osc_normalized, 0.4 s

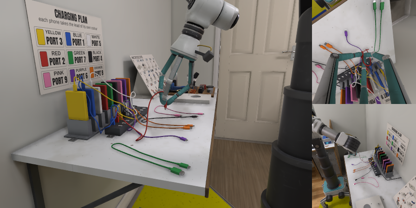R 379 -31 137, 37 9 -93, 78 50 36, 0, tips 0 -13 197, 4 1 199, -3 1 199. Base. Camera 214 562 286, 30 -92 -25, -95 -30 -2

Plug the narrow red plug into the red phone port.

[0.394, -0.170, 0.230, -0.069, -0.025, 0.406, 0.38, 0.000, 0.000, 0.000, 0.000, 0.000, 0.000, 0.000, 0.000, 0.000, 0.000, 0.000, 0.000]
